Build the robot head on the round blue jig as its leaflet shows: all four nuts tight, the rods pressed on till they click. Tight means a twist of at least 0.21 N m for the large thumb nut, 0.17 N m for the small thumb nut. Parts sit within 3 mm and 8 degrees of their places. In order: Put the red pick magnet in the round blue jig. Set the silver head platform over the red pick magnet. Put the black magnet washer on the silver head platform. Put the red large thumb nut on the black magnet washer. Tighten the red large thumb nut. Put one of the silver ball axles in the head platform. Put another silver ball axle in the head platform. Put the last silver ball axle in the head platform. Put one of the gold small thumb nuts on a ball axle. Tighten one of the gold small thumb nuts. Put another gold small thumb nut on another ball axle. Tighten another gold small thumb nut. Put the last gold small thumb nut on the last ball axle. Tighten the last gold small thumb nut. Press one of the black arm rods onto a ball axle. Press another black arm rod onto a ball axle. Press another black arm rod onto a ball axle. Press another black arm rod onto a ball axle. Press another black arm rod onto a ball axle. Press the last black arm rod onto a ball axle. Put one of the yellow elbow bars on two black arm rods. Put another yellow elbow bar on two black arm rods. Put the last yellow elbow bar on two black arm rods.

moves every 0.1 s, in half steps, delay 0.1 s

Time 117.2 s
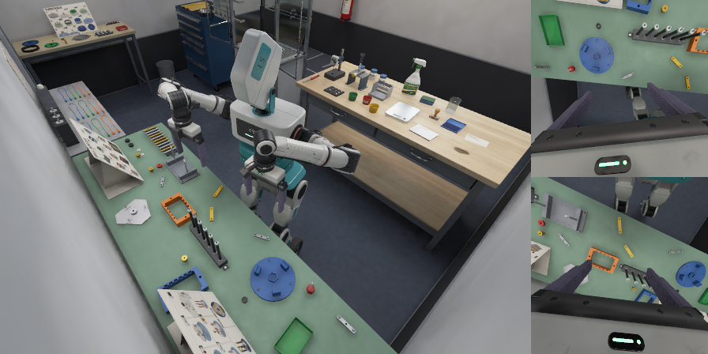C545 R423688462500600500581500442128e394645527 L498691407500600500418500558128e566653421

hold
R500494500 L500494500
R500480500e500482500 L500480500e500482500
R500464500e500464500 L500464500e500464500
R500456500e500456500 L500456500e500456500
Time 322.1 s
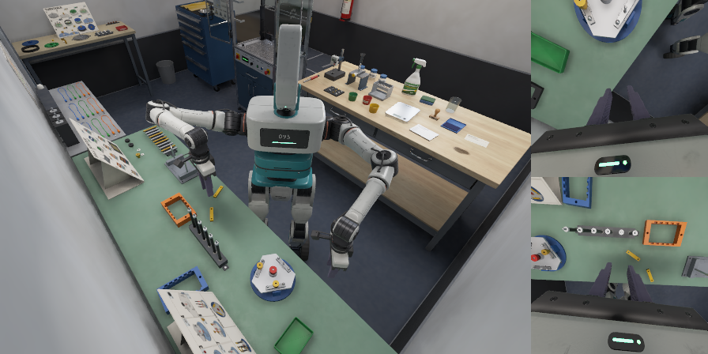C545 R437708444500600500448500585037e390650508 L552741370500600500515500599037e597663428

B447504426
L499498502 B445504423
B443504421
R502500501 L500500500 B443504420
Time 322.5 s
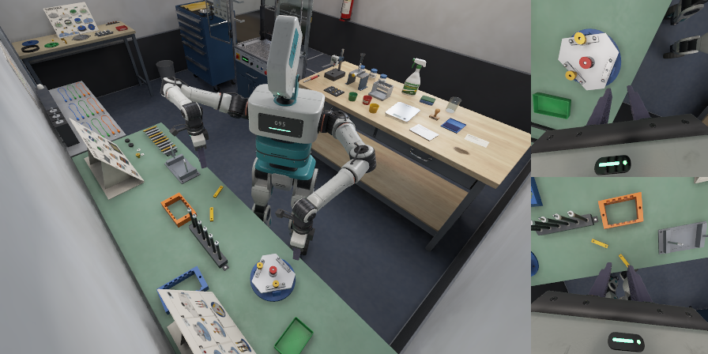C545 R427708488500600500469500595037e396650562 L522741390500600500537500593037e579663436

B443504421
B445504423
B447504426
B450504430
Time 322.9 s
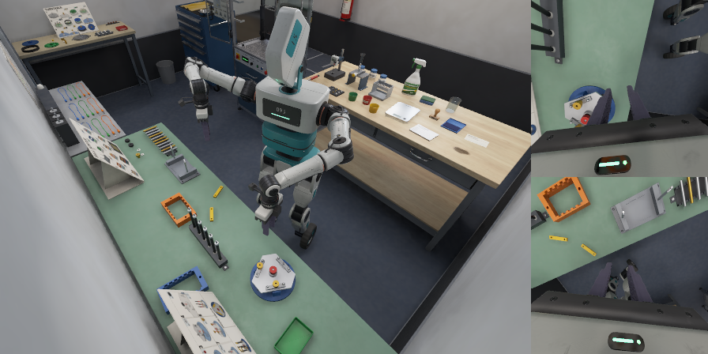C545 R429708542500600500495500600037e415651615 L495741421500600500560500580037e564663449

B454503436
B459502442
R500500497 B464501449
L500502497 B470501458
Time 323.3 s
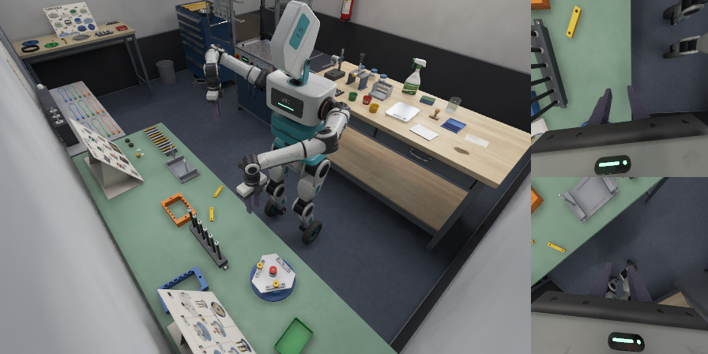C545 R438708573500600500512500599037e438651651 L483741444500600500572500569037e554663461

R500500497 L502502497 B476501467
B483501476
B490500486
R498500496 L500500497 B498500494
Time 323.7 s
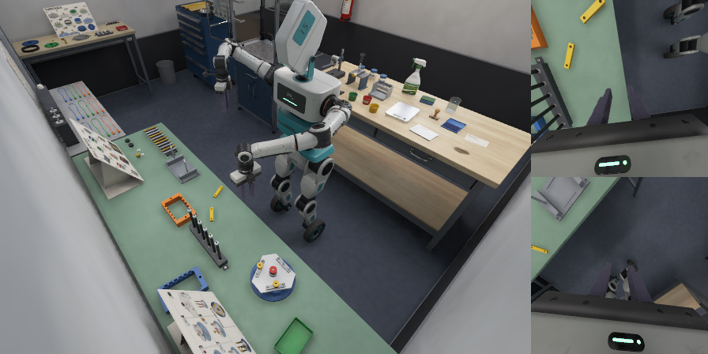C545 R445708590500600500521500598037e450650665 L478741457500600500579500562037e551663466

B505500493
B512500485
R500502500500498500500 B518499474
L496502502 B525499464
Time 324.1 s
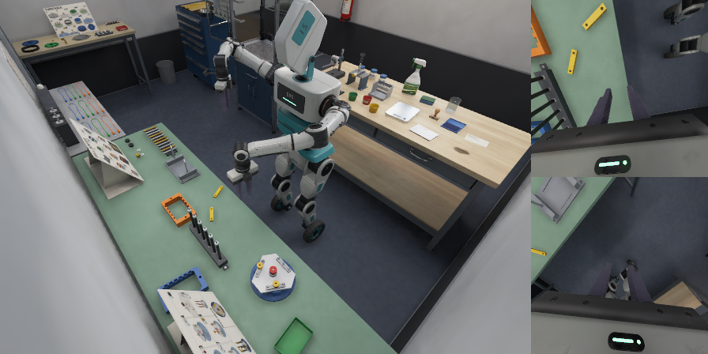C545 R442707591500600500524500597037e450650666 L471741457500600500581500559037e542662464

B532499455
R497500500 L497502500 B538498448
B542497441
L498500503 B547497434
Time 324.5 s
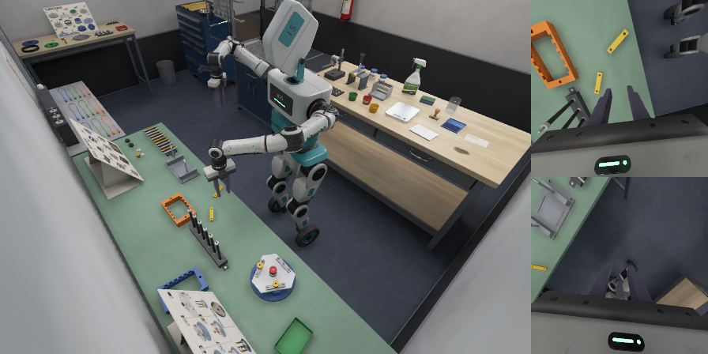C545 R432708600500600500537500593037e450650674 L441741463500600500588500547037e510663459

R500502503 B551497428
B553497425
B555496422
R500500503500502500500 B556495421
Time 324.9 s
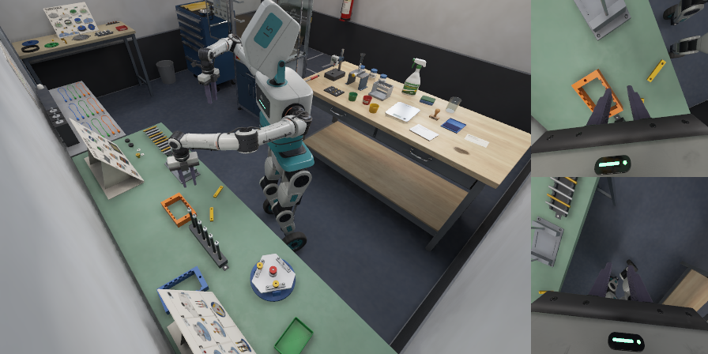C545 R419708616500600500557500582037e453651684 L397741481500600501596500526037e462663462

B557495420
B556496421
B554497424
B551497428
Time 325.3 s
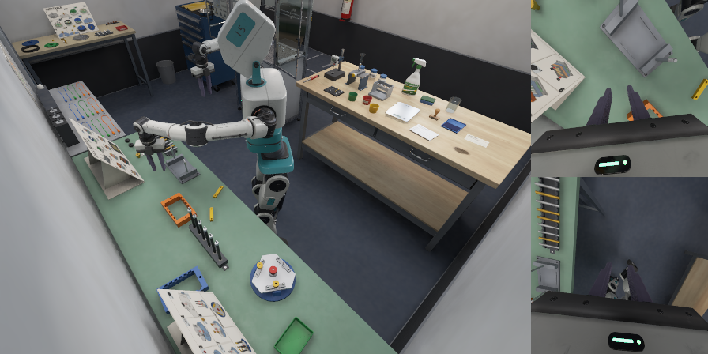C545 R409708637500600500575500566037e458651694 L355741510500600500600500502037e414663476

B548497432
R500500500 B544497437
B540498444
B534498453
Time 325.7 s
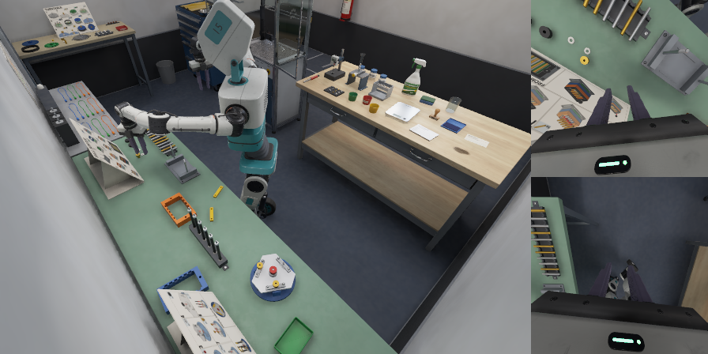C545 R404708655500600500587500549037e464651701 L326741542500600500598500482037e379663496

B527499462
R501498498 L501498498 B521499470
R501498498 L502498497 B514500480
B507500490
